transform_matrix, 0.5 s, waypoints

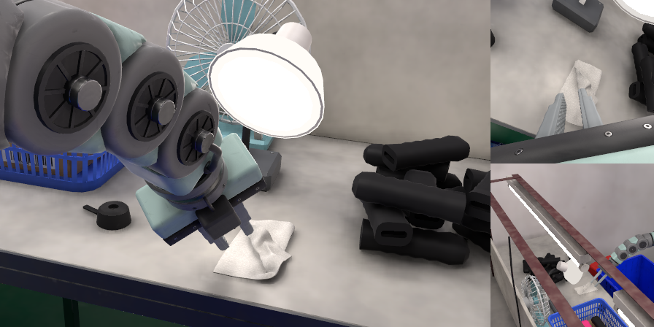R 555 -276 49, 67 -9 -73, 45 -73 51, 22. Camera 48 -402 355, 90 20 -39, 25 -97 6
matrix: 0.584 0.452 0.675 0.555 0.675 -0.732 -0.093 -0.276 0.452 0.509 -0.732 0.049; gripper: 0.022

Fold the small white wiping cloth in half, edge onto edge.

matrix: 0.652 0.510 0.561 0.544 0.561 -0.822 0.096 -0.270 0.510 0.253 -0.822 0.093; gripper: 0.030
